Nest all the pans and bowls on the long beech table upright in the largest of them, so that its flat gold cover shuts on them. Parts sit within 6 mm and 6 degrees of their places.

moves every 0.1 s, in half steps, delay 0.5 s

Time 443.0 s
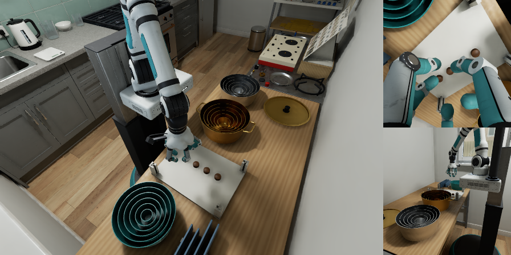C547 R486656360499600499564501577039t500472646i521493647m516522608r484522608l479493647e453525429

R567500589502504498500
R565500587
R565498587502504498500
R567498589
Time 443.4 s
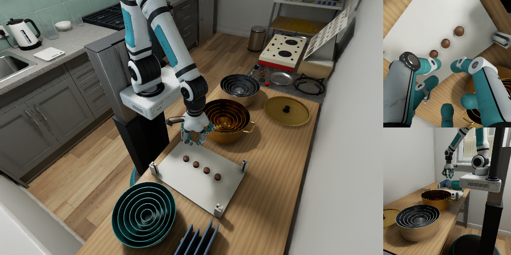C547 R501656380499600499566501575039t500472646i521493647m516522608r484522608l479493647e452524436

R567500589502504498500
R567500587
R567498587502504498500
R567498587
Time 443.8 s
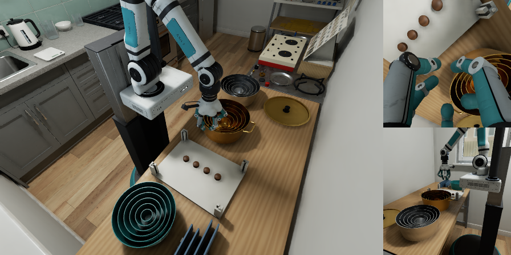C547 R515656399499600499568501573039t500472646i521493647m516522608r484522608l479493647e452524439

R565502587502504498500
R562518583
R555540573502502498500
R537564548
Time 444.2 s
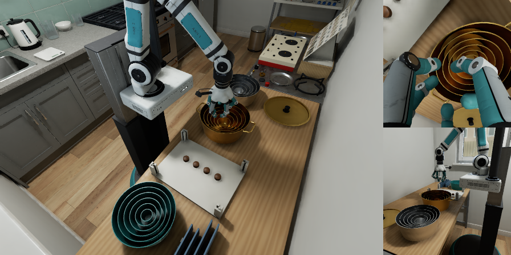C547 R529656419499600499570501571039t500472646i521493647m516522608r484522608l479493647e457525440

R517578521
R505568505
R500546500
R498522500
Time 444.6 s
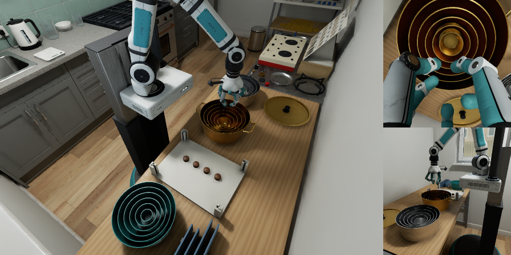C547 R543658438500600499572501569039t500472646i521493647m516522608r484522608l479493647e468527442

R496506499500502500500
hold
hold
hold
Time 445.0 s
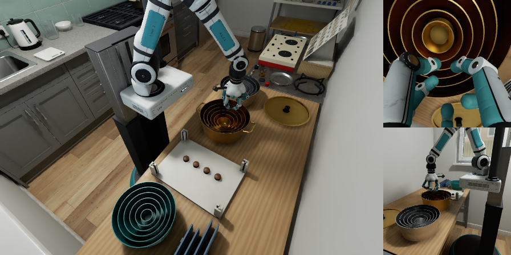C547 R549672445500600500572500569039t500472646i521493647m516522608r484522608l479493647e482532444

hold
hold
R496498497
hold
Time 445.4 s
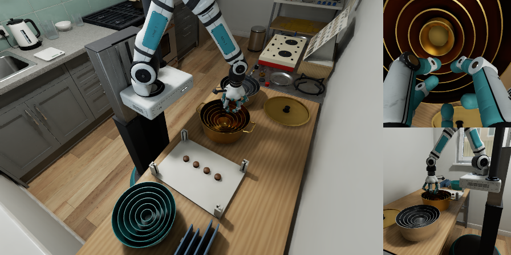C547 R549675445500600500573500569039t500472646i521493647m516522608r484522608l479493647e485533444

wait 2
R496512499505500495500
R494526501510500489500
R491540503515500484500
R491546505517500480500
R494542501515500482500
R494534501512500486500
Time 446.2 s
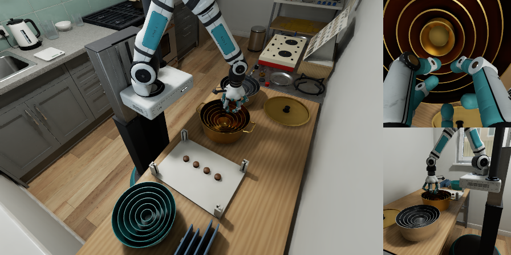C547 R549675444500600500573500569039t500472646i521493647m516522608r484522608l479493647e485533444

R494528499510500489500
R494522499
R496518499501500496500
R496516499
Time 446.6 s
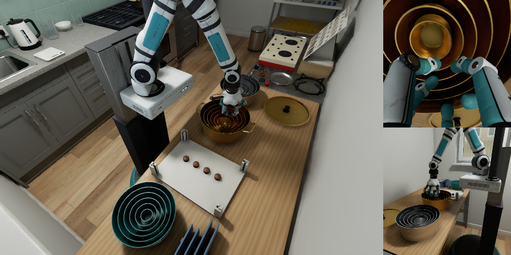C547 R548683446510599510572486568039t500472646i521493647m516522608r484522608l479493647e488535442

R496514497
R494510497
R493506495500500502500
R491504495495500507500l498499501
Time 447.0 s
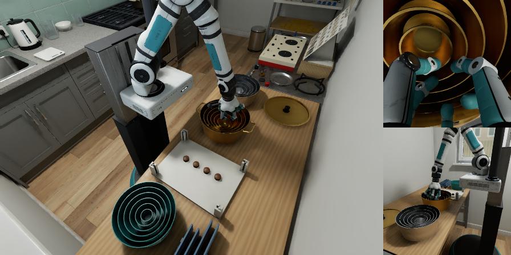C547 R547690446517597517571476567039t500472646i521493647m516522608r484522608l479493647e492538439

R489502492493498509500
R487500492490498511500
R485500490490500511500
R487500490491502509500l500500499
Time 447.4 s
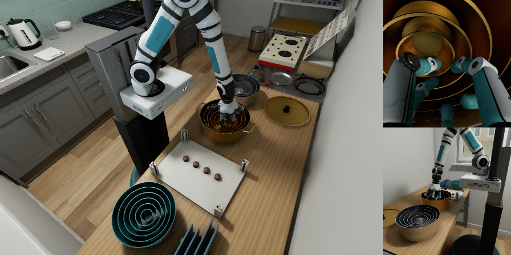C547 R547693445518597516570475567039t500472646i521493647m516522608r484522608l480493646e495539439

R491498493493500507500
Rl501500500
hold
hold
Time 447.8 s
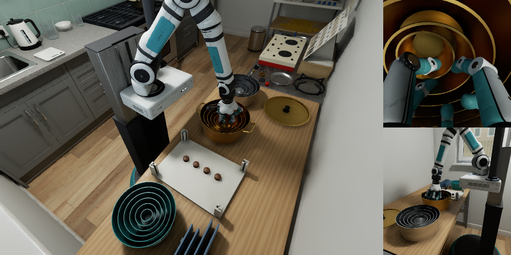C547 R545694444512599512571483568039t500472646i521493647m516522608r484522608l478493647e496540439

Rt500511502
hold
Rt500513500
Rt500509498
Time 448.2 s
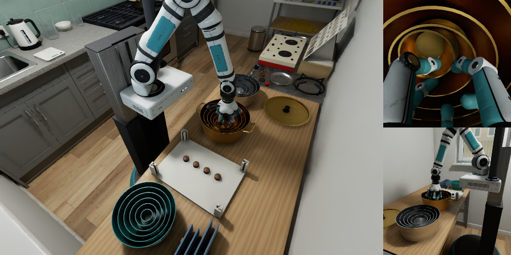C547 R544694442507600507572490569039t500472646i521493647m516522608r484522608l478493646e496540440

Rt500512497
Rt500515495i500498500l500499499
Rt500517493i499497500l500497499
Rt500517491i499494500l500494499
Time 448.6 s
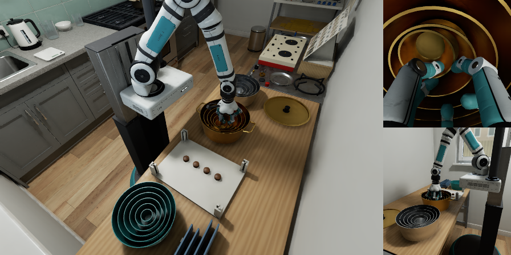C547 R544694442507600507572490569033t500480648i521493647m516522608r484522608l479493647e496540440

Rt500515489i498490500l500490500
Rt500513488i498487500l500486501
hold
R498500500
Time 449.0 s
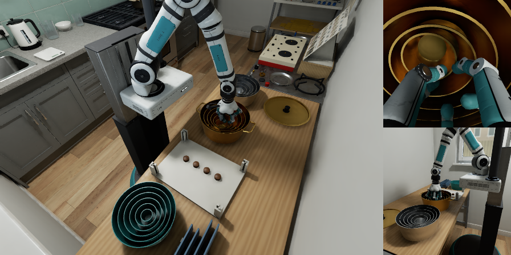C547 R544694442507600507572490569028t500487648i522496647m516522608r484522608l479497646e496540440

hold
hold
R498486500
R498474502
